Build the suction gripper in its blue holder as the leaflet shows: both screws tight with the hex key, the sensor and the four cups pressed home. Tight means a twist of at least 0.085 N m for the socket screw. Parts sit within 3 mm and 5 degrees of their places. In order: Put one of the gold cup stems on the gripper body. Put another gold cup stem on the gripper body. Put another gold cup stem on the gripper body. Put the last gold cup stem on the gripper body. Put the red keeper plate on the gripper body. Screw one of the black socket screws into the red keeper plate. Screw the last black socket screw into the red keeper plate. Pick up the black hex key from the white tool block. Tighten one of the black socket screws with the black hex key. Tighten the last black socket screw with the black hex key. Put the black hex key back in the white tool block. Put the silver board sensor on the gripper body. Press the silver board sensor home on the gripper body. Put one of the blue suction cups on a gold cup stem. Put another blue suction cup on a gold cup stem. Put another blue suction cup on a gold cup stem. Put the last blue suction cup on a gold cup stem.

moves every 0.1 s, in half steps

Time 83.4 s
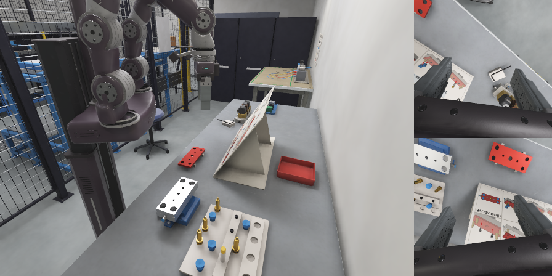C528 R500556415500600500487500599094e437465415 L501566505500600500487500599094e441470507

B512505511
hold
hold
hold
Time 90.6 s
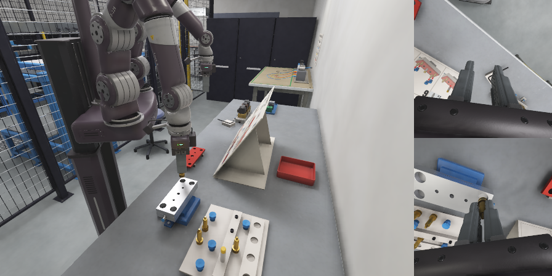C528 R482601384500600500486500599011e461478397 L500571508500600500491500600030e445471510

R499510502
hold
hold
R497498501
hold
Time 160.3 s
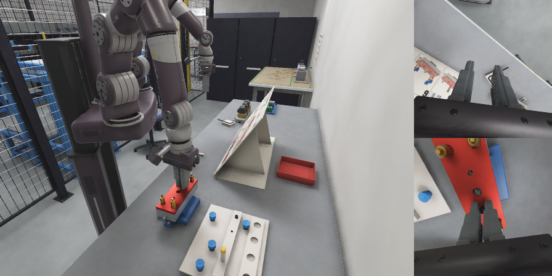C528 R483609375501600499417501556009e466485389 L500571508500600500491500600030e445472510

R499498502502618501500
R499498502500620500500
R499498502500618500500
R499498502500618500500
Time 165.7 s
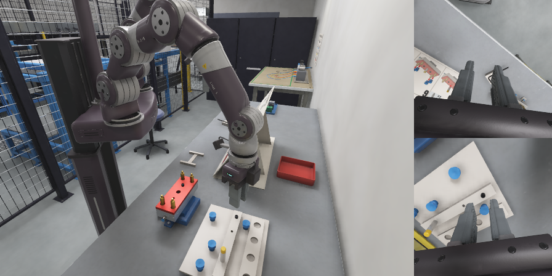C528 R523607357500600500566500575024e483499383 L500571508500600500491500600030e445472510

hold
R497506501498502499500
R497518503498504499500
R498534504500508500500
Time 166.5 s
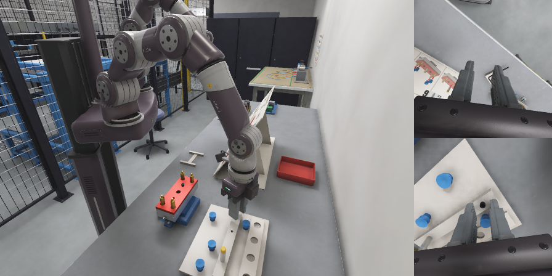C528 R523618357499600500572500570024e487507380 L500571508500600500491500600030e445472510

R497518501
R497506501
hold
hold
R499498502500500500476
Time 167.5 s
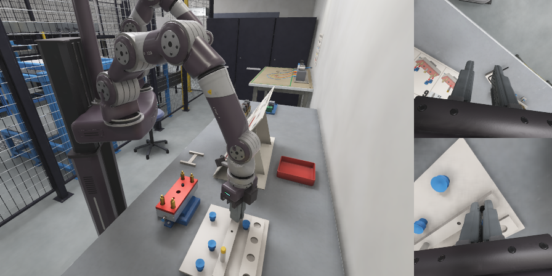C528 R523622356500600500573500569008e487509380 L500571508500600500491500600030e445472510

R497484503
R497466503
R499438502
R497418501500498500500
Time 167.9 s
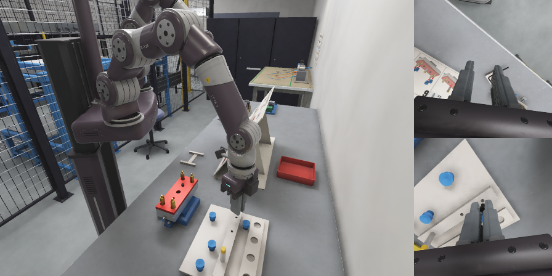C528 R523613357501600500572500569008e485504381 L500571508500600500491500600030e445472510

R493414501499492502500
R488422501499484502500
R479446501502470501500
R468468503502456501500
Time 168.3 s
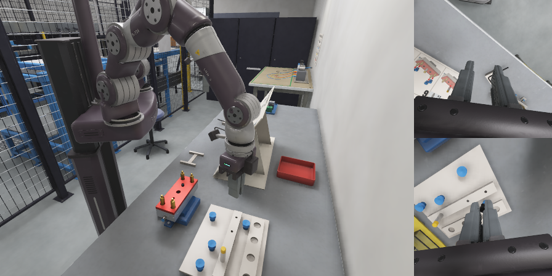C528 R520599357501600500560500580008e479494384 L500571508500600500491500600030e445472510

R458478505500442500500
R451478506497430501500
R448478507497424501500
R447480509499424502500
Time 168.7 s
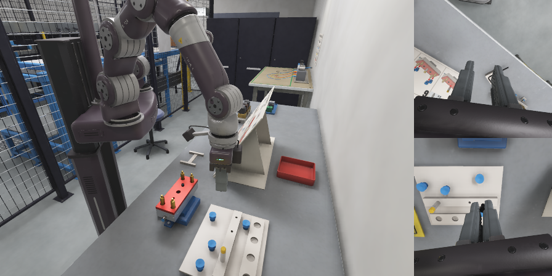C528 R510595358501600499511501599008e472487386 L500571508500600500491500600030e445472510

R447482511501424503500
R449482510501424503500
R449484510499424502500
R447488511500424500500
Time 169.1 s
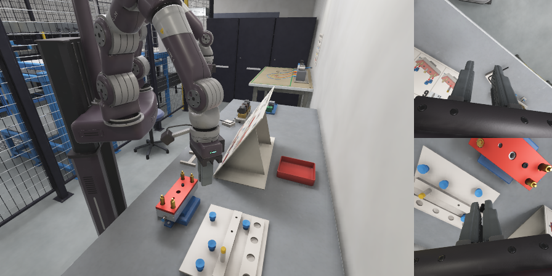C528 R499592360501600499455501589008e465482389 L500571508499600500491500600030e445472510

R447490511500424500500
R449492510499424502500
R449496510499422502500
R448498507499422502500
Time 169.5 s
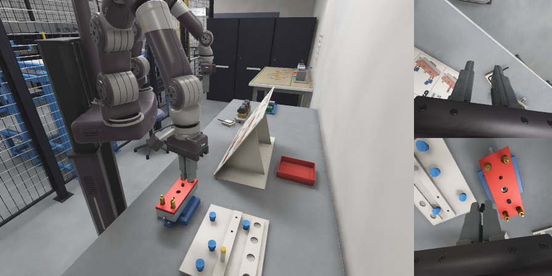C528 R488591362501600500414501550008e458478391 L500571508500600500491500600030e445472510

R451500506499426502500
R455502506499432502500
R462506506499446502500
R471512504500460500500
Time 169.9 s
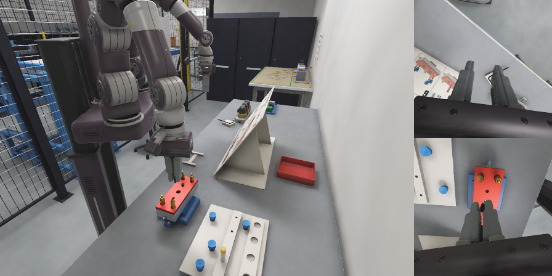C528 R479592362500600500400500507008e454477391 L500571508500600500491500600030e445472510

R481532502500474500500
R490550502500486500500
R496546500
R498530499
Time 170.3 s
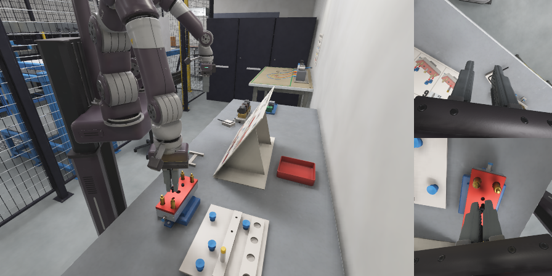C528 R478602362500600500400500497008e457481386 L500571508500600500491500600030e445472510

R497514501
hold
hold
hold
R499498502
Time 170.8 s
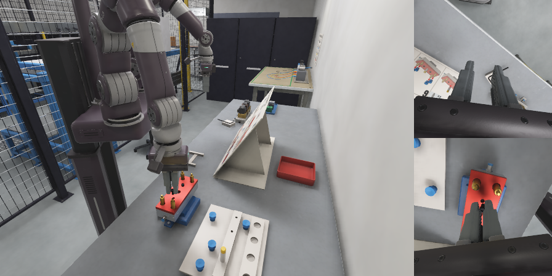C528 R478603362500600500400500498008e457483385 L500571508500600500491500600030e445472510

R499502502
R499504502
R499506502
R497506501
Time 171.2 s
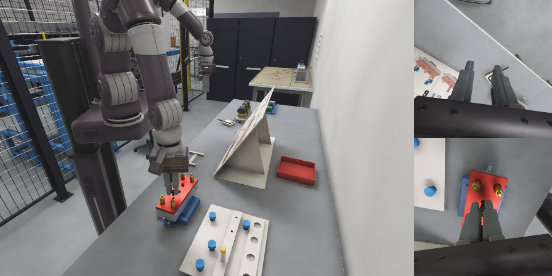C528 R478604363500600500400500498008e458483385 L500571508500600500491500600030e445472510

R498506499
R500504500
R499504502
R499504502
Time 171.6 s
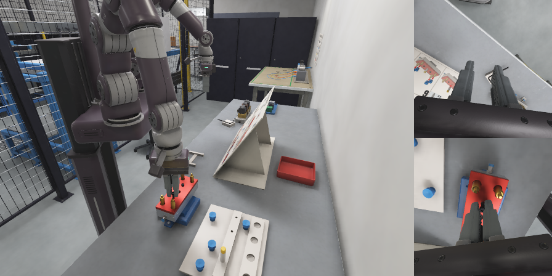C528 R478606362500600500400500498008e459484384 L500571508500600500491500600030e445472510

R497504501
R497504501
R497506501
R499508502
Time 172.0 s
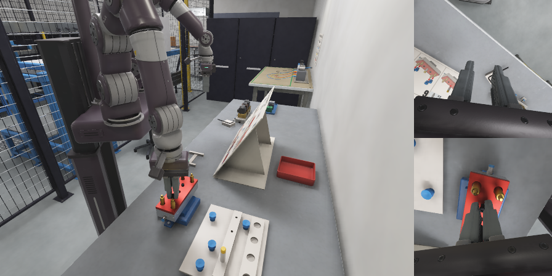C528 R478607362500600500400500498008e460485383 L500571508500600500491500600030e445472510

R499506502
R497504501
hold
R497498501
hold
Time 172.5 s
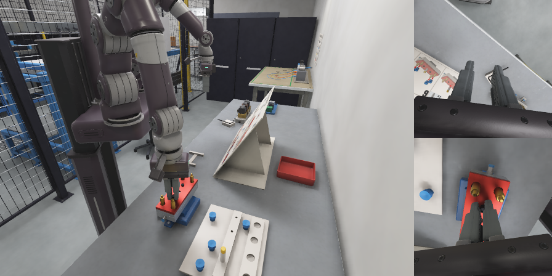C528 R478608362500600500400500498008e460486382 L500571508500600500491500600030e445472510

hold
hold
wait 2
R499498502500548500505
R499498502500598500500
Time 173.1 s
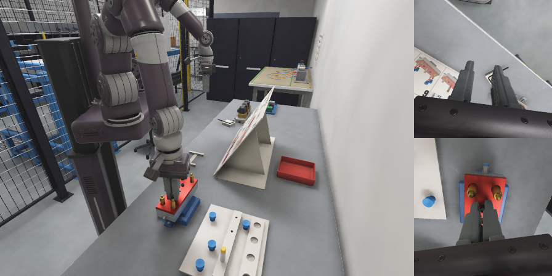C528 R478608362500600500403500522009e460486382 L500571508500600500491500600030e445472510

R499498502500616500500
R497498501500618500500
R497498501500618500500
R497498501500618500500
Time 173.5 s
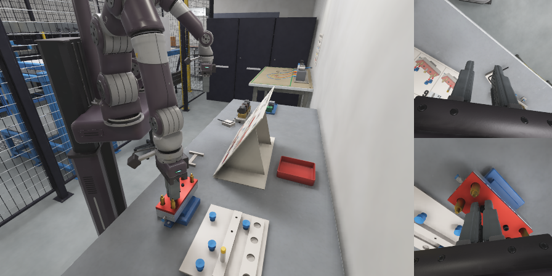C528 R478608362500600500455500589009e460486382 L500571508500600500491500600030e445472510

R499498502500618500500
R499498502500618500500
R499498502500618500500
R499498502501620498500
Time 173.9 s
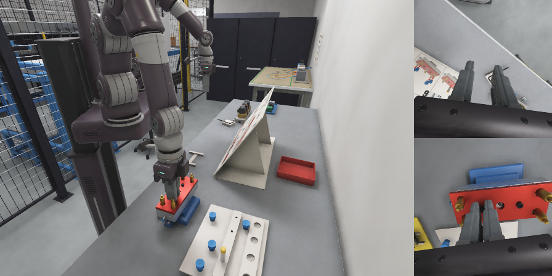C528 R478608362499600500541500591009e460486383 L500571508500600500491500600030e445472510

R498498504501620498500
R497498503500618500500
R498498504500618500500
R499500502500618500500
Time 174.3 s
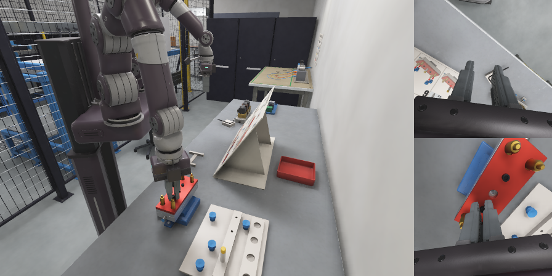C528 R478608362500600500597500525009e460486383 L500571508500600500491500600030e445472510

R499500502500618500500
R499500502501620498500
R499500502501620498500
R499500502500618500500
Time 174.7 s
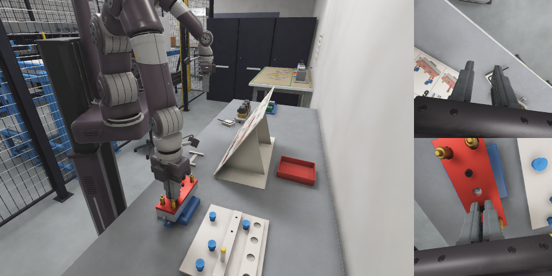C528 R478608362500600500580500440009e460486382 L500571508500600500491500600030e445472510

R499498502500618500500
R499498502498618499500
R499498502498618499500
R499498502500610500500
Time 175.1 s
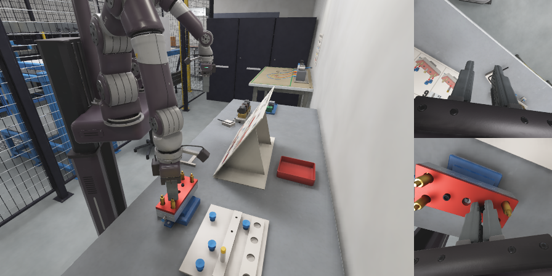C528 R478608362500600500505500400009e460486382 L500571508500600500491500600030e445472510

R499498502500570500500
R499498502500526500500
hold
hold
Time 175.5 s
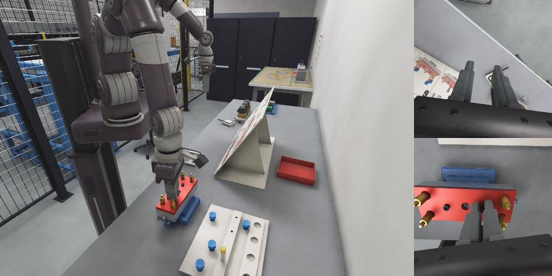C528 R478608362500600500484500401009e460486382 L500571508500600500491500600030e445472510

R499498502498500499514
R499498502498500499508
hold
hold
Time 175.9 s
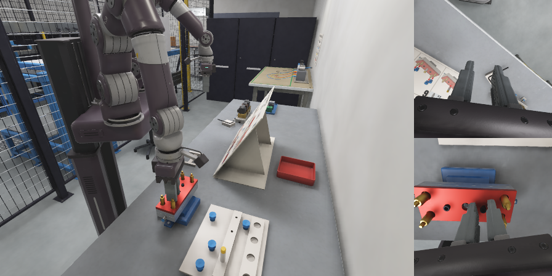C528 R478608363500600499484499401017e460486383 L500571508500600500491500600030e445472510

R499498502500474500500
R499500502500426500500
R497500501500394500500
R497498501500384500500
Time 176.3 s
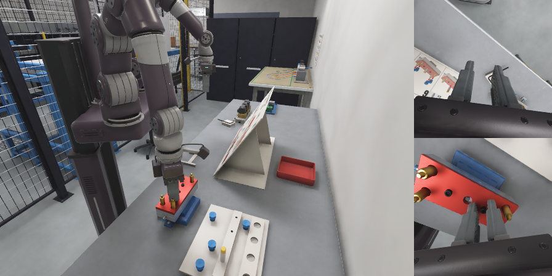C528 R478608362500600499540499408017e460486382 L500571508500600500491500600030e445472510

R497496501500382500500
R497498501502380501500
R497498501502380501500
R499498502500382500500
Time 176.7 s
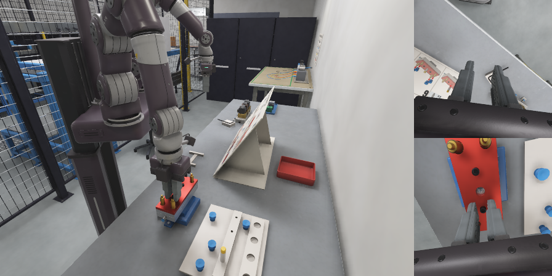C528 R478608362500600500597500474017e460486382 L500571508500600500491500600030e445472510

R499498502500382500500
R499498502500382500500
R499498502500382500500
R497498501500382500500
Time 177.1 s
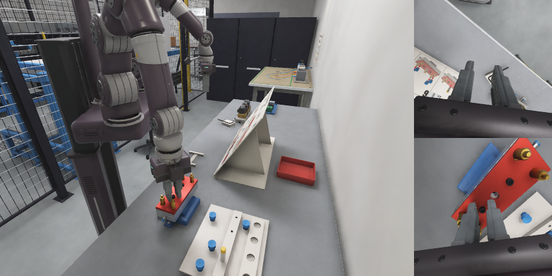C528 R478608362500600500581500559017e460486382 L500571508500600500491500600030e445472510

R497498501500382500500
R497498501500382500500
R499498502500380500500
R499498502498380499500
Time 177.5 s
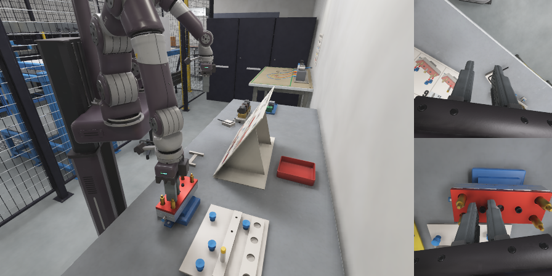C528 R478608362500600500505500600017e460486382 L500571508500600500491500600030e445472510

R497498501498382499500
R497498501500382500500
R499498502499382502500
R500500500500382500500
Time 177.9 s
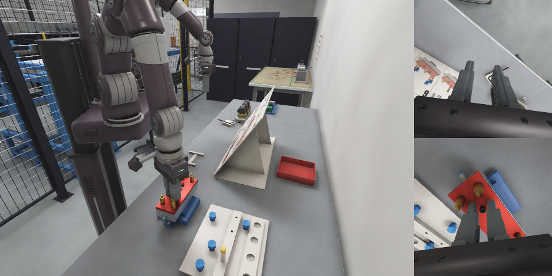C528 R478608362500600500434500575017e460486383 L500571508500600500491500600030e445472510

R500498500500408500490
R497498501498456499500
R499498502498488499500
hold
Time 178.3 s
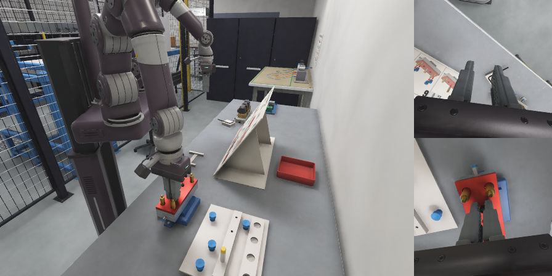C528 R478608362500600500409500541009e460487382 L500571508500600500491500600030e445472510

R499498502500528500500
R499498502500576500500
R497498501500608500500
R497498501501618498500
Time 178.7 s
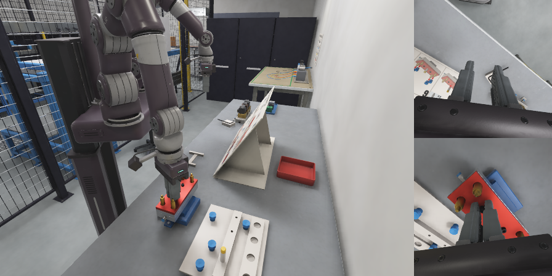C528 R478608362500600500447500585009e460487382 L500571508500600500491500600030e445472510

R497498501501618498500
R497498501500618500500
R497498501500618500500
R497498501500618500500
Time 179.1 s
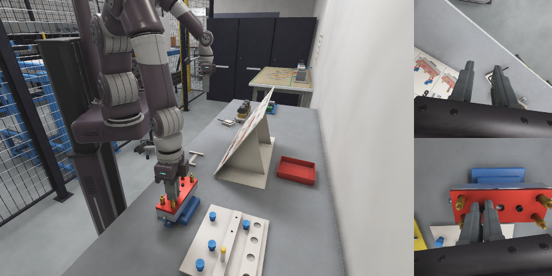C528 R478608362500600500532500595009e460487382 L500571508500600500491500600030e445472510

R497498501500618500500
R499498502500618500500
R499498502500620500500
R499498502500620500500
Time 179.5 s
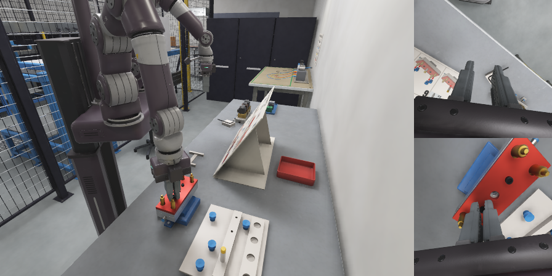C528 R478608362499600500594501534009e460487382 L500571508500600500491500600030e445472510

R499498502501618498500
R499498502499618497500
R499498502498618499500
R499498502500618500500
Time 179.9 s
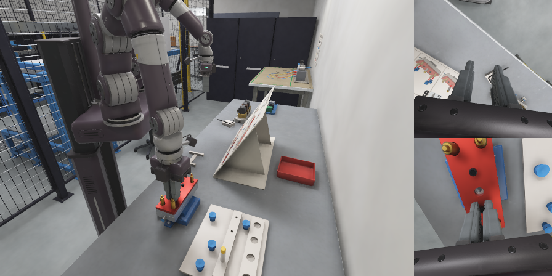C528 R478609362500600500586500449009e460487383 L500571508500600500491500600030e445472510

R499498502501618498500
R499498502501618498500
R499498502500618500500
R499498502500620500500
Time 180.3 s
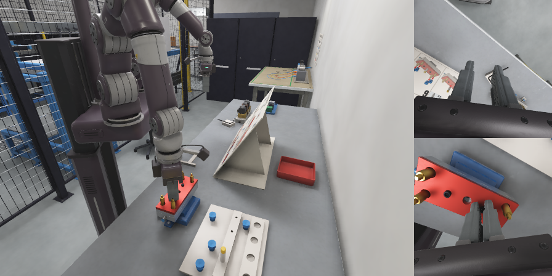C528 R478609362500600500515500401009e460487382 L500571508500600500491500600030e445472510

R499498502498592499500
R499498502498544499500
hold
hold
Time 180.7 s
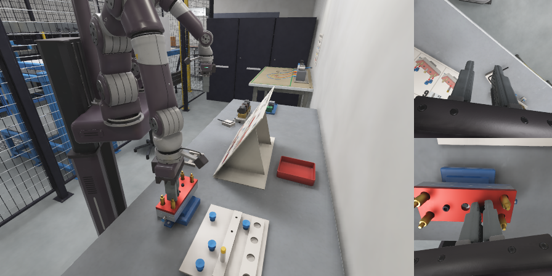C528 R478609362500600500484500401009e460487382 L500571508500600500491500600030e445472510

R499498502500500500508
hold
hold
hold
R497498501500492500500
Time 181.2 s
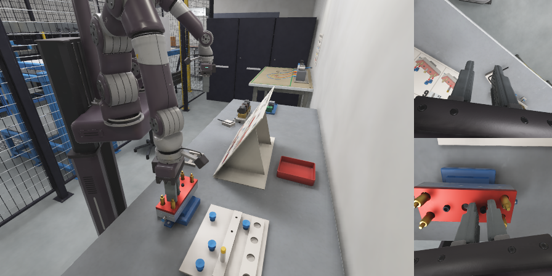C528 R478609362500600500484500401017e460487382 L500571508500600500491500600030e445472510

R497498501500450500500
R499498502500406500500
R499498502500386500500
R497498501500382500500
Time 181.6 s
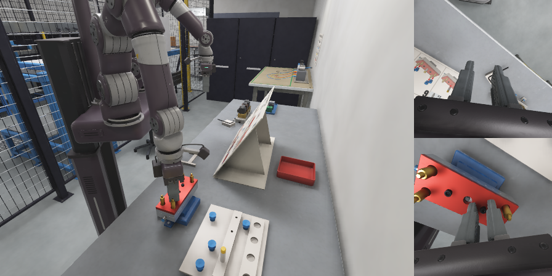C528 R478609362500600500540500409017e460487383 L500571508500600500491500600030e445472510

R497500501500382500500
R499498502500382500500
R499498502500380500500
R497498501500380500500
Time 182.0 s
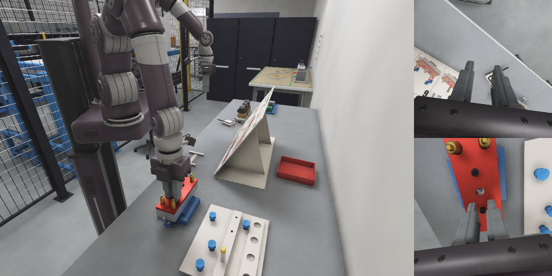C528 R478609362500600499597500474017e460487382 L500571508500600500491500600030e445472510

R497498501500382500500
R497498501500382500500
R497498501500382500500
R499498502499382502500
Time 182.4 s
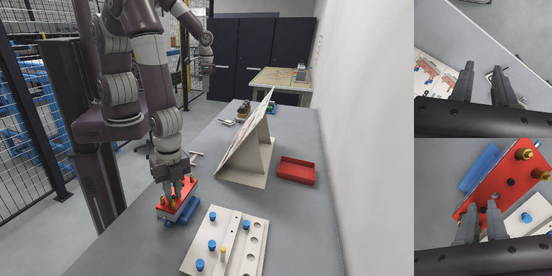C528 R477609362501600500581500559017e460487382 L500571508500600500491500600030e445472510

R499498502499382502500
R499498502500382500500
R497498501500382500500
R497498501500382500500
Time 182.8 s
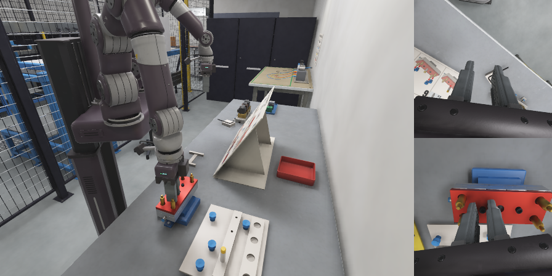C528 R478609362500600500506500600017e460487382 L500571508500600500491500600030e445472510

R497498501500382500500
R500498500500380500500
R500498500498380499500
R499498502498390499490
